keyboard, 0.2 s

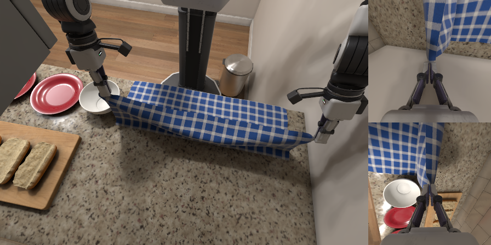R -223 428 321, 5 96 -29, 2 -29 -96, 2. L 375 446 186, 13 90 -42, 32 36 88, 2. Camera 632, 1 89 45, 100 -1 0

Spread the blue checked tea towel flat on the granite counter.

R> a7 f1 s30 k4 e6 l1 x2 L> a6 f2 s27 k3 q2 j3 x2
